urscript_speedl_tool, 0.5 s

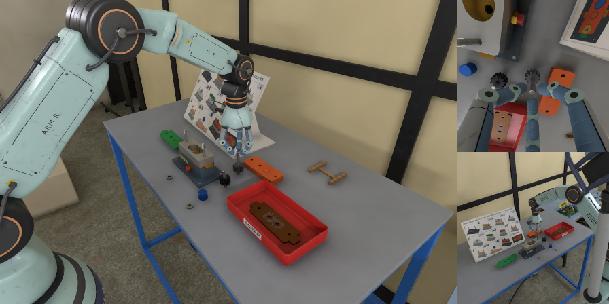R 10 471 760, 0 100 0, 94 0 34, 19, tips 0 -18 146, 14 9 146, -15 9 146. Base. Camera 568, -2 53 85, 100 4 0

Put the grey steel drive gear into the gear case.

speedl(in_tool([0.000, 0.000, 0.035, 0.00, 0.00, 0.00]), a=5)
rq_move(220)
set_thumb([0.000, 0.000, 0.000])
set_index([0.000, 0.000, 0.000])
set_middle([0.000, 0.000, 0.000])
set_base([0.000, 0.000, 0.000])
